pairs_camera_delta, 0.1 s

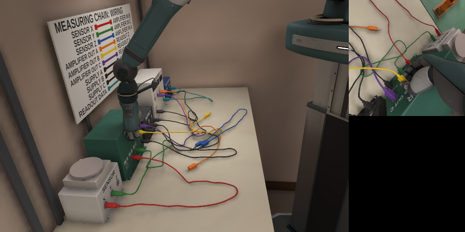R -131 52 946, 7 45 89, -8 89 -44, 8, tips 16 40 122, 23 62 124, 6 63 124. Base. Camera 567, -9 -89 -44

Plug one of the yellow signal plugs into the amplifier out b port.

position x=-1 y=-1 z=-1 grip=-8 thumb thumb_x=+1 thumb_y=+0 thumb_z=+0 index index_x=+0 index_y=-1 index_z=+0 middle middle_x=+0 middle_y=-1 middle_z=+0 | base forward=+0 left=+0 turn_left=+0.0
